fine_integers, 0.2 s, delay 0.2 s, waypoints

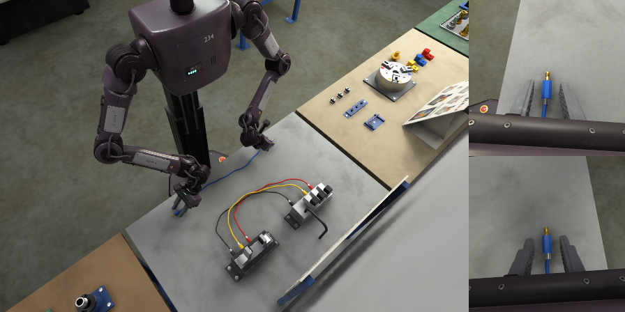R 331 -300 21, 6 -68 -73, -100 -10 0, 36. L 280 241 21, -6 66 -75, 100 9 -1, 36. Base. Camera 839 -374 1209, -42 31 -85, 58 81 0
33116,-29983,2071,18842,-17043,7350,3558,28042,24052,2124,-17098,-18663,-6397,3559,0,0,0

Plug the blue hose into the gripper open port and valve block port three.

33107,-30018,1705,18709,-17133,7284,3558,28032,24022,1779,-17109,-18674,-6399,3559,-60,-3,-1
